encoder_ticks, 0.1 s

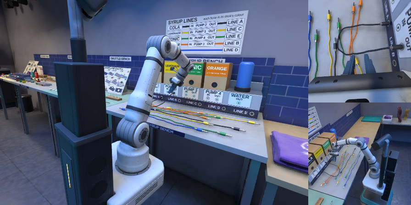R joints -7 21 88 32 74 -101, 578 182 133, -8 50 -86, 99 16 0, 23. Torso joints 331. Base. Camera -331 -458 348, 72 64 -27, 67 -74 4
1963,2285,3054,2409,2891,894,23,331,0,0,2048

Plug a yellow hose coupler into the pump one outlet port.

1965,2302,3048,2390,2937,801,23,331,0,0,2048
